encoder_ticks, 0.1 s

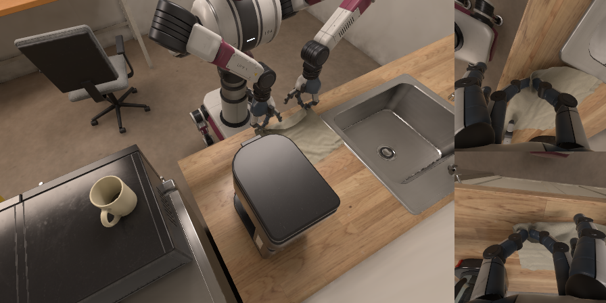R joints 137 16 46 125 -77 -47 -10, 431 -83 965, 15 0 -99, -17 99 -3, 0, tips 0 -12 144, 23 78 145, 0 5 146, -23 80 145. L joints 136 27 45 129 99 51 108, 428 131 965, 14 0 -99, 92 37 12, 0, tips 0 12 144, 23 -78 145, 0 -5 145, -23 -78 145. Torso joints 211. Camera 886 -437 1723, -47 20 -86, 46 88 -5
3607,2235,2567,3467,1175,1519,1937,0,0,-12,144,23,78,145,0,5,146,-23,80,145,3591,2360,2563,3511,3171,2631,3280,0,0,12,144,23,-78,145,0,-5,145,-23,-78,145,211

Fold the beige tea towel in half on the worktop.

3658,2189,2534,3548,1011,1576,2134,0,0,0,139,23,81,144,0,-13,136,-23,82,143,3624,2339,2536,3593,3004,2600,3452,0,0,0,139,23,-81,144,0,11,136,-23,-81,143,211
